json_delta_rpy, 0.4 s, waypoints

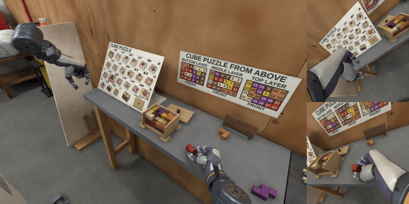R 559 -108 33, 16 85 -51, 98 -19 0, 8, tips 15 31 125, 15 65 125, 6 43 74, -10 40 66, -22 39 59. L 430 370 203, 0 0 -100, -100 0 0, 17, tips 15 -24 125, 16 -69 125, 6 -44 74, -10 -40 66, -21 -39 60. Camera 198 -224 516, 62 53 -59, 65 -76 0

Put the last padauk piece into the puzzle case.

{"right": {"position": {"x": 0.0, "y": -0.1, "z": 7.2}, "grip": 0.00, "thumb": {"thumb_x": 1.0, "thumb_y": 6.7, "thumb_z": -1.6}, "index": {"index_x": 0.9, "index_y": -6.5, "index_z": -1.7}, "middle": {"middle_x": 0.0, "middle_y": 0.0, "middle_z": -3.0}, "ring": {"ring_x": 0.0, "ring_y": 0.0, "ring_z": -3.0}, "little": {"little_x": 0.5, "little_y": 0.0, "little_z": -2.5}}, "left": {"thumb": {"thumb_x": 0.1, "thumb_y": 0.2, "thumb_z": 0.0}, "index": {"index_x": -0.1, "index_y": 0.2, "index_z": 0.0}, "middle": {"middle_x": -0.8, "middle_y": -0.1, "middle_z": 0.1}, "ring": {"ring_x": -0.1, "ring_y": 0.0, "ring_z": -0.1}, "little": {"little_x": -0.6, "little_y": 0.2, "little_z": -0.7}}}
